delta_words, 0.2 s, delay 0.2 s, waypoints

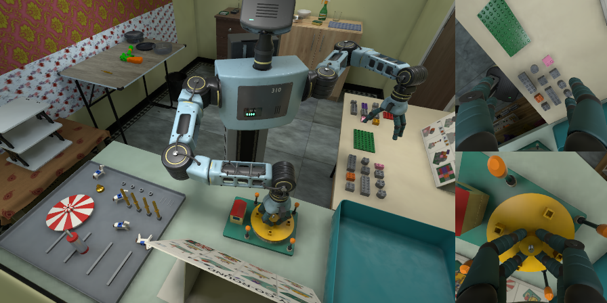R 161 730 439, 1 100 1, 98 -1 18, 12, tips 19 -14 130, 19 14 130, -19 12 130, -19 -11 131. L 641 598 784, -1 100 0, 54 0 -84, 112, tips 19 66 131, 19 -66 131, -19 -66 131, -19 66 131. Base. Camera 1575, 0 69 73, 100 -1 0

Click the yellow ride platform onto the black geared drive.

R down 13 away 1 tipaway 0 close 12t499512495i502476488m502485493r502521489 L left 1 up 1 tipaway 0t500500500r500500500 B500500500
